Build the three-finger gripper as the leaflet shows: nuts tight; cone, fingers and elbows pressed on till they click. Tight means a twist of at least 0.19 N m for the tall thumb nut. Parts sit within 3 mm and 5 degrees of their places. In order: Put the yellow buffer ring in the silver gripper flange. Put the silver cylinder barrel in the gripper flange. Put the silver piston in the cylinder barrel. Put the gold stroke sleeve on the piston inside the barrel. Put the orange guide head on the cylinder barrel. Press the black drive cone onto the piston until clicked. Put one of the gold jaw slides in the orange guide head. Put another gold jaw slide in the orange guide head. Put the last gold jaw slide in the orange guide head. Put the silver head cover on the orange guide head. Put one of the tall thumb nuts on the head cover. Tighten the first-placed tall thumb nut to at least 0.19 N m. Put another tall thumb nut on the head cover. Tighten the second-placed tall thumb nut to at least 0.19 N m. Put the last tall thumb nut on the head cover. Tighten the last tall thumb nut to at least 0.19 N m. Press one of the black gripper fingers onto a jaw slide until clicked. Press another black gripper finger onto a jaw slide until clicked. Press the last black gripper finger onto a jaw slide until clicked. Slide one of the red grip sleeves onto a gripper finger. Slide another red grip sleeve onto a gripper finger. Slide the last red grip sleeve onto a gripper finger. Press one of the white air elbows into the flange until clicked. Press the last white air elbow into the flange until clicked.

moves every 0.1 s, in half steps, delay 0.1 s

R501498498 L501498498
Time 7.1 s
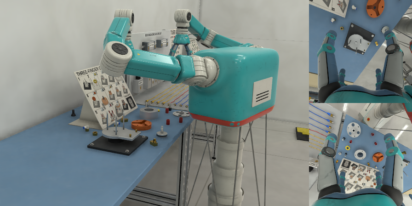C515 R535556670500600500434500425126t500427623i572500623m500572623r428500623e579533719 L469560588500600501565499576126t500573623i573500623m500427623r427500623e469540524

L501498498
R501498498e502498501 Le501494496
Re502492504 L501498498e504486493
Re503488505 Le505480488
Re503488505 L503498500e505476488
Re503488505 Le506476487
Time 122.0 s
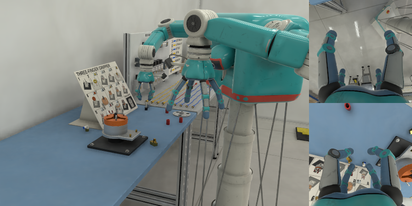C515 R488600630498600498423497437048t500469623i531500623m500530624r470500623e519521692 L529560454500600500477500597126t500573623i573500623m500427623r427500623e588521416

R417574547501596498500
R432578542501584498500
R446570535503568500500e484544476
R465552522502546501500e486528480
R477530512500526503500e495522488
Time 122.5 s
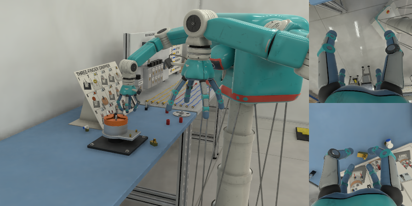C515 R468620642500600500401500513048t500469623i531500623m500531624r469500623e515534687 L529560454500600500477500597126t500573623i573500623m500427623r427500623e588521416

R490512505e500514494
R500502503500502500500e497500497
R503498500500500500500e500500500
hold
hold
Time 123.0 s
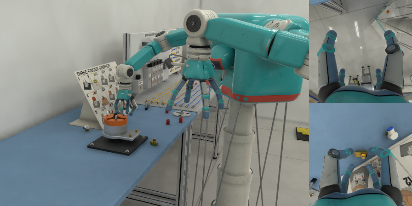C515 R465624644499600500403499525048t500469623i531500623m500531624r469500623e514537685 L529560454500600500477500597126t500573623i573500623m500427623r427500623e588521416

R500504500
R499514502
R499526502
R500530503
R502522501
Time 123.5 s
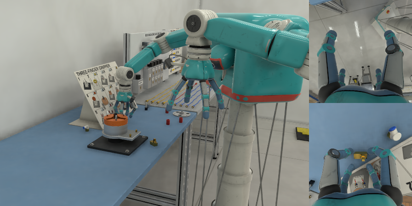C515 R465629644499600500403499524048t500469623i531500623m500531624r469500623e514540683 L529560454500600500477500597126t500573623i573500623m500427623r427500623e588521416

R502512501
R502504501
Rm500502500
hold
hold
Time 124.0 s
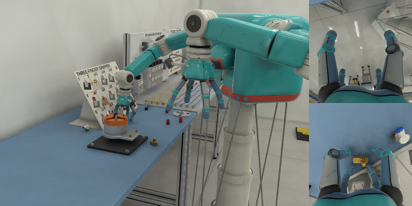C515 R465632644499600500403499524047t500469623i531500623m500529623r469500623e514541683 L529560454500600500477500597126t500573623i573500623m500427623r427500623e588521416

Rt500504500i496500500m500496500r504500500
Rt500505500i495500500r505500500
R500498500t500505500i495500500m500495500r505500500
Rt500505500i495500500m500495500r505500500
Rt500505500i495500500m500495500r505500500
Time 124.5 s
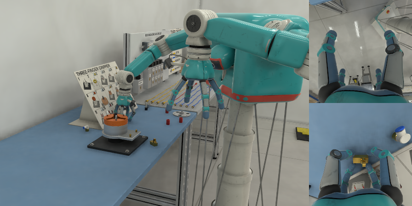C515 R465632644499600501403499524039t500474623i527500623m500526623r473500623e514541683 L529560454500600500477500597126t500573623i573500623m500427623r427500623e588521416

Rt500505500i495500500m500495500r505500500
Rt500505500i495500500m500495500r505500500
Rt500505500i495500500m500495500r505500500
Rt500505500i495500500m500495500r505500500
Rt500500499i494500500m500499500r501500500
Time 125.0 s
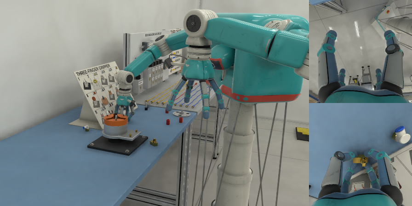C515 R465632644499600500403499524025t500481623i521500623m500520623r479500623e514541683 L529560454500600500477500597126t500573623i573500623m500427623r427500623e588521416

Rt500503498i495500497m500494497r506500497
Rt500510495i487500493m500485493r515500493
Rt500515493i480500488m500478488r522500488
Rt500516492i479500488m500477487r522500488
hold
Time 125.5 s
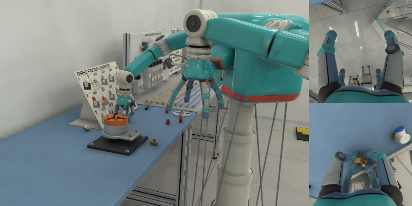C515 R465632644499600500403499524020t500484622i517500622m500517623r483500623e514541683 L529560454500600500477500597126t500573623i573500623m500427623r427500623e588521416

R500490500
R500484500
R502474501
R502468501
R500466500
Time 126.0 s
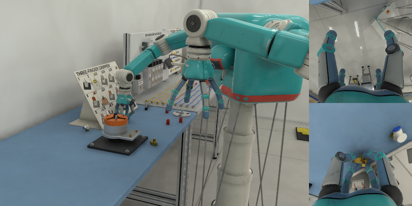C515 R465629644499600501403499524020t500484622i517500622m500517623r483500622e514539684 L529560454500600500477500597126t500573623i573500623m500427623r427500623e588521416

R500470500
hold
hold
R501496498
hold
hold
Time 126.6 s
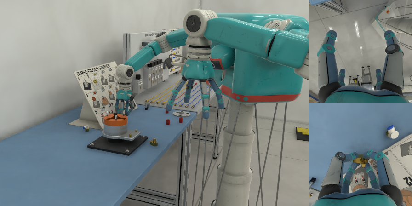C515 R465624644499600500403499524020t500484622i517500622m500517623r483500622e514537685 L529560454500600500477500597126t500573623i573500623m500427623r427500623e588521416

hold
R501486490
R498474477502498501500
R495458456502496501500
R495444435500496500500
R492432411498496499500e462484465
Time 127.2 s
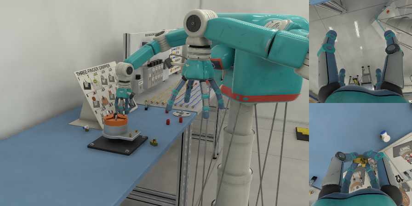C515 R464618637499600501403499523020t500484622i517500622m500517623r483500622e511535682 L529560454500600500477500597126t500573623i573500623m500427623r427500623e588521416

R490430399501494498500e454482452
R489432387501494498500
R489438385500494500500
R487446383498494499500
R487452380498494499500
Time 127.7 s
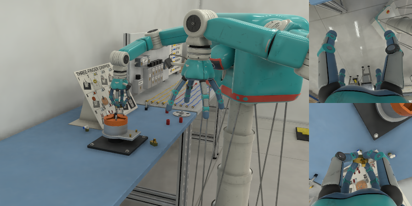C515 R461603612500600501402499518020t500484622i517500622m500517623r483500622e500533669 L529560454500600500477500597126t500573623i573500623m500427623r427500623e588521416

R488458376500494500500
R488466379500494500500
R490482389500494500500
R493498404499494502500
R495506432499496502500
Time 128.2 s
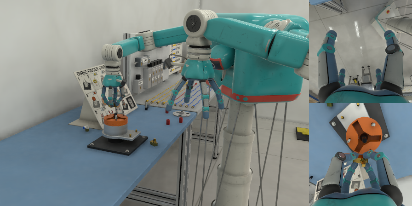C515 R457595579501600501401501513020t500484622i517500622m500517623r483500622e490534643 L529560454500600500477500597126t500573623i573500623m500427623r427500623e588521416

R497506461e496498459
R499502483
hold
hold
hold
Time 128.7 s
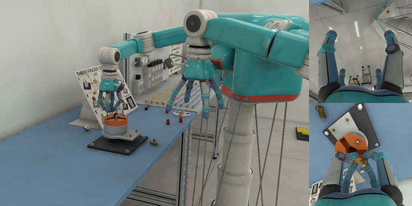C515 R456596569500600500401500511020t500484622i517500622m500517623r483500622e489534633 L529560454500600500477500597126t500573623i573500623m500427623r427500623e588521416

R503498500503500503500
R503502497506500505500
R503510497508500507500
R501516498508500507500
R504520501508500507500
